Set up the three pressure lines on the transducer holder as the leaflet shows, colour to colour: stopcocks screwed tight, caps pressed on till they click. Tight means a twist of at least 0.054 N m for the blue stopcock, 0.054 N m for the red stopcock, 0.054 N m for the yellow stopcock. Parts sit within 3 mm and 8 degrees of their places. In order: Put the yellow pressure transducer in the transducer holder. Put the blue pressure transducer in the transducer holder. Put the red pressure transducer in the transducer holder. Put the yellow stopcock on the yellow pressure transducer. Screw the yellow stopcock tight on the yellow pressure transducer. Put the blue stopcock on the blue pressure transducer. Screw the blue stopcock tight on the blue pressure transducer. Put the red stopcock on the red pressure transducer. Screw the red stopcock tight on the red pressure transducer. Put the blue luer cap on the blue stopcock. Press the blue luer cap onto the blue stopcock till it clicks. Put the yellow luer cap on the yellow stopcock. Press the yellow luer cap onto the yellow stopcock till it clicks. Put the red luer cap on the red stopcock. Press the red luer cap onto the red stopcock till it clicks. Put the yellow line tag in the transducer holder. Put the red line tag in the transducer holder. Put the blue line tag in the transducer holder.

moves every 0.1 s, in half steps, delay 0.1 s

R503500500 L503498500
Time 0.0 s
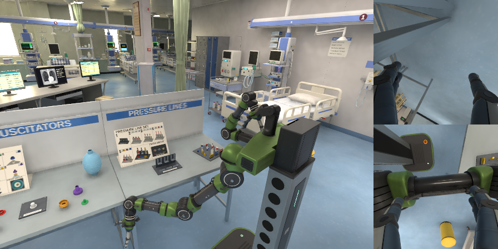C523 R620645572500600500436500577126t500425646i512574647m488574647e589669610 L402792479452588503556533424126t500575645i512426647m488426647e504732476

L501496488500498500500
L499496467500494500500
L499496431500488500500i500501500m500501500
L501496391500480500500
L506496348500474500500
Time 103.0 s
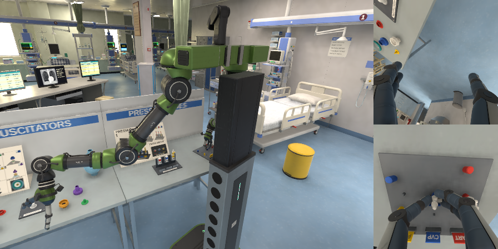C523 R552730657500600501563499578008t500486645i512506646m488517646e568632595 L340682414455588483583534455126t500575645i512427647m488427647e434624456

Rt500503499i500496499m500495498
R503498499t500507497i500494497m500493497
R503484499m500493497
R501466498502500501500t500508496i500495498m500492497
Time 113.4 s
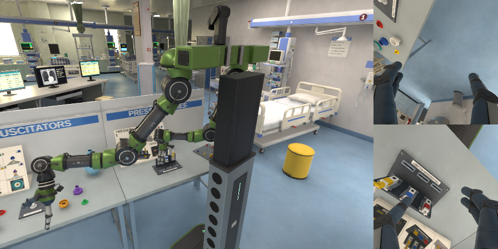C523 R461707573500600500474500403096t500444646i512557647m488557647e543641550 L341682414455588483583534455126t500575645i512427647m488427647e434624456

R478498526t500498500
R490498528t500497500
R499496532t500497499
R511498531t500497499
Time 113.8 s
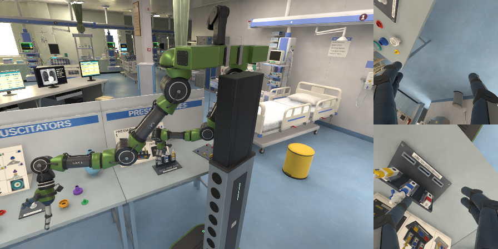C523 R457707577500600500475500403096t500444646i512557647m488557647e539639551 L340682414455588483583534455126t500575645i512427647m488427647e434624456

R521498528t500496499
R527500523t500494499
R532502511t500495499
R529502499
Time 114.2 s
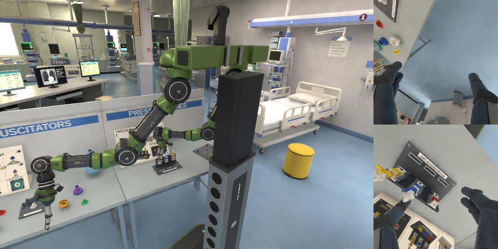C523 R460707581500600500475500403099t500441645i512557647m488557647e540640552 L340682414455588483583534455126t500575645i512427647m488427647e434624456

R526500489
R522500483
R521500481t500501500
R518500484t500502501
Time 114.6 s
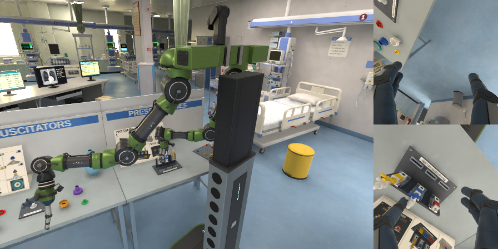C523 R463707580499600500476500403103t500437644i512557647m488557647e544641551 L340682414455588483583534455126t500575645i512427647m488427647e434624456

R514498487t500504501
Rt500506502
Rt500508502
Rt500509502
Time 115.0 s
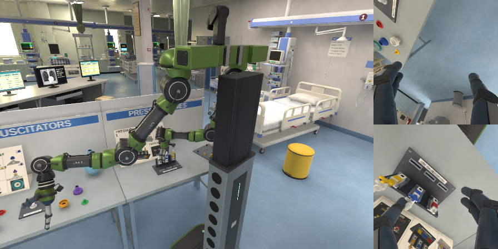C523 R463707579499600500477500403106t500434644i512557647m488557647e546641551 L340682414455588483583534455126t500575645i512427647m488427647e434624456

Rt500511502
Rt500512502
Rt500513502
R509500495t500514502
R505500504t500515502
R499500513t500516502
R494494519t500516502
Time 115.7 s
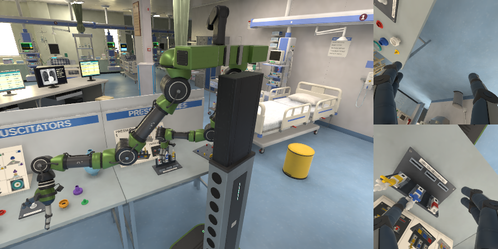C523 R463707579499600500477500403102t500438645i512557647m488557647e546641551 L340682414455588483583534455126t500575645i512427647m488427647e434624456

R491486522
R492472518
R496458516
R505444515t500503501
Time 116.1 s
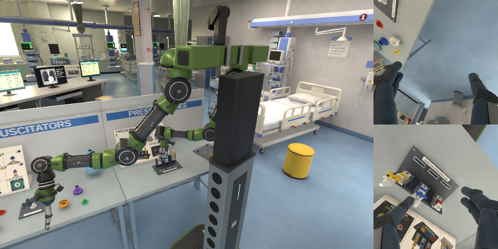C523 R462705582500600500476500403090t500450646i512557647m488557647e544641552 L340682414455588483583534455126t500575645i512427647m488427647e434624456

R517438520501504503500t500496500
R546448535503510508500t500491499
R571462554506522516500t500493499i500498500m500498500
R602478576511542526500t500496499
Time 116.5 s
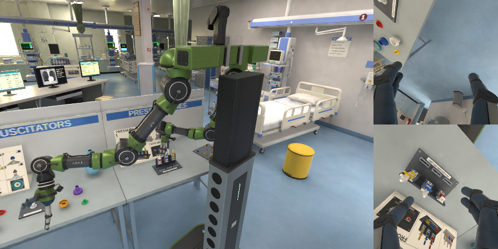C523 R465697586498600501473500404094t500446646i512557647m488557647e546641552 L340682414455588483583534455126t500575645i512427647m488427647e434624456

R621488593513566536500t500503499i500496500m500496500
R632496599512588542500i500495500m500495500
R631500601509606545500t500508500i500491500m500491500
R622500596505616544500i500490500m500489500
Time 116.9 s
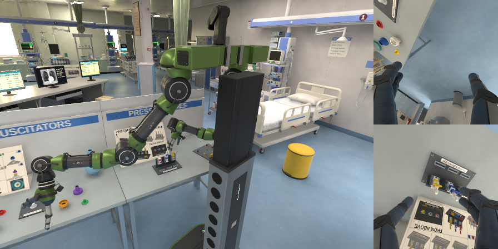C523 R482695600481598510442497418088t500447645i512553647m488553647e562644551 L340682414455588483583534455126t500575645i512427647m488427647e434624456

R614502590501622544500t500509500i500492500m500492500
R606502584495624542500i500494500m500494500
R601504580489624541500t500506500i500496500m500496500
R600506577485624539500t500503500i500497500
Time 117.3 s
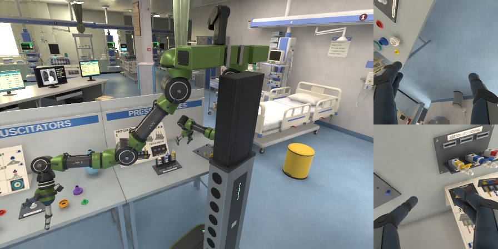C523 R499695614470592526408479468069t500456645i512543647m488543647e572645548 L340682414455588483583534455126t500575645i512427647m488427647e434624456

R600508577482624538500t500510500i500490500m500490500
R598508576478624536500t500512500i500488500m500488500
R595508577478624536500t500512500i500488500m500488500
R593508579478624541500
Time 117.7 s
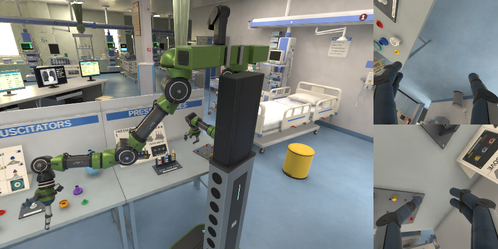C523 R514696626472589537415459532049t500467645i512533647m488533647e572645547 L340682414455588483583534455126t500575645i512427647m488427647e434624456

R594510579483622545500t500507498i500494499m500495499
R599514579487622547500t500503500i500497500m500497500
R603516581490622548500t500504499i500497499m500496499
R609518586490622550500t500512497i500491498m500490498
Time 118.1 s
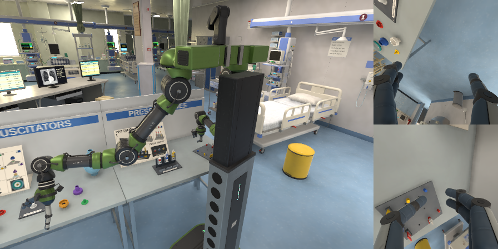C523 R528698639478587545463450578036t500474645i512527646m488527646e570645549 L340682414455588483583534455126t500575645i512427647m488427647e434624456

R615520592489620547500t500501500i500499500m500499500
R621524599477616538500t500507498i500494499m500494499
R621530604462606527500t500494502i500502501m500503501
R612532600443588512500m500502501
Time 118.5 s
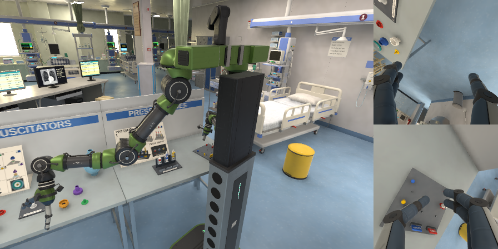C523 R545701653488586549528456585023t500481643i512522645m488521645e570645554 L340682414455588483583534455126t500575645i512427647m488427647e434624456

R601532591429566503500
R583528575427544497500
R571526558434526496500
R552524537451514497500
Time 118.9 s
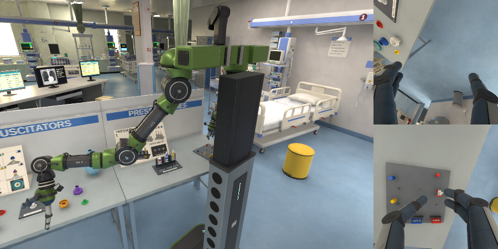C523 R560707666498598519559486579032t500475645i512524646m488524646e571639580 L340682414455588483583534455126t500575645i512427647m488427647e434624456

R534522521468508497500
R518514508
hold
hold
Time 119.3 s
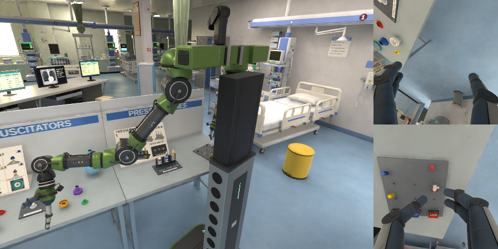C523 R565711669500600501563499578032t500475645i512524646m488524646e573629600 L341682414455588483583534455126t500575645i512427647m488427647e434624456

hold
hold
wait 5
R501504498 L503504499
R501518498e498514506 L503516499e497518501
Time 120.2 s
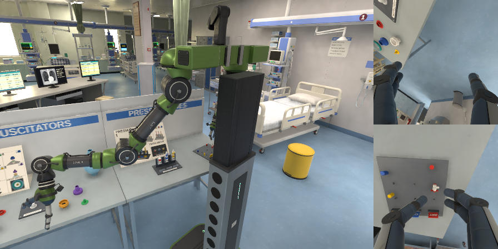C523 R565711669500600501563499578032t500475645i512524646m488524646e573629601 L340682414455588483583534455126t500575645i512427647m488427647e434624456

R501536498e499530506 L503534499e497534501
R501550498e499546506 L503548499e497548501
R500552500e498552504 L502552501e497554501
R502542501e499546502 L500542500e497548501
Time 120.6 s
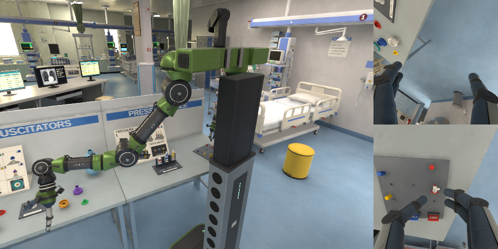C523 R565715669500600501563499578032t500475645i512524646m488524646e573632601 L341686414455588483583534455126t500575645i512427647m488427647e434628456

hold
R503510499
hold
hold
